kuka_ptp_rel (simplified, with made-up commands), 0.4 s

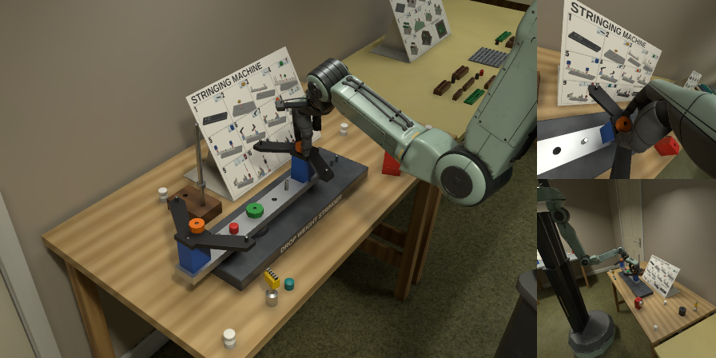R joints -22 7 97 -20 -72 33, 599 154 188, 0 0 -100, 98 -19 0, 19, tips 17 29 148, 23 81 150, 8 54 83, -13 51 74. Torso joints 819. Base. Camera -418 601 895, 76 -27 -59, -33 -94 1

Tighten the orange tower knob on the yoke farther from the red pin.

GRIP(0.8)
SET_thumb({thumb_x -11.4, thumb_y 12.1, thumb_z -0.1})
SET_index({index_x 10.7, index_y -12.8, index_z -1.1})
